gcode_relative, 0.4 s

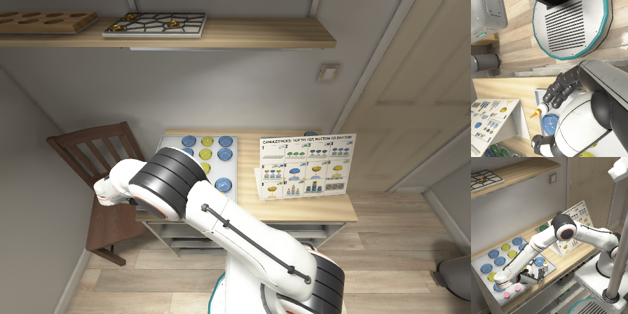R 383 307 150, 53 -84 -12, -47 -17 -87, 65, tips 21 24 177, 34 110 178, 9 110 178, -14 57 94, -30 56 85. Base. Head 0 50. Camera 17 159 828, 64 0 -77, 0 -100 0

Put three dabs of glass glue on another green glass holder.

G91 G1 X-14.4 Y-9.6 Z-6.7 A-7.6 B5.3 C12.1 S64.9
